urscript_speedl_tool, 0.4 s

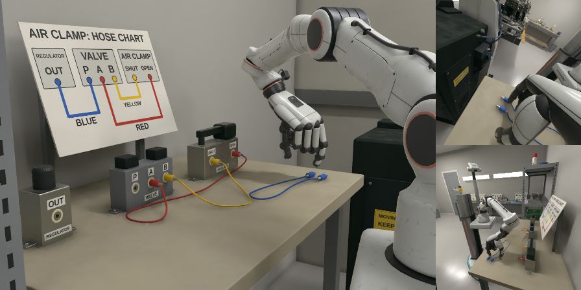R 239 278 1280, 4 98 19, 76 9 -65, 46, tips 21 20 176, 21 113 178, 9 62 105, -14 57 94, -30 55 85. Base. Camera 338, 0 19 98, 100 0 0

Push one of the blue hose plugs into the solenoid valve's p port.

speedl(in_tool([0.001, 0.004, 0.016, -0.02, 0.00, 0.03]), a=5)
rq_move(168)
set_thumb([0.000, 0.000, 0.000])
set_index([0.000, 0.000, 0.000])
set_middle([0.000, 0.000, 0.000])
set_ring([0.000, 0.000, 0.000])
set_little([0.000, 0.000, 0.000])
set_base([0.000, 0.000, 0.000])
